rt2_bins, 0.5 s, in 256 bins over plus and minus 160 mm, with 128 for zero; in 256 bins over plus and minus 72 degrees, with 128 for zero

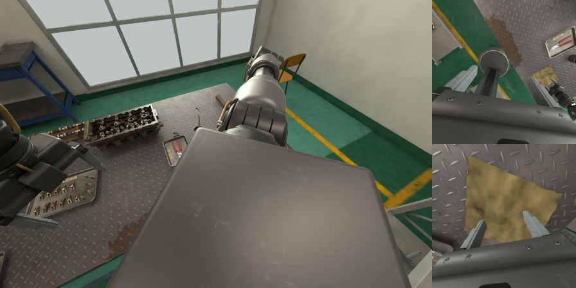R 151 -581 82, 1 0 -100, -100 9 -1, 80. L 380 -77 533, 0 0 -100, 0 -100 0, 110. Camera 74 -72 831, 20 -57 -79, -95 -32 0

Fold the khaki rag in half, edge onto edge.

0 149 171 128 128 128 179 94 128 128 128 128 128 128 0
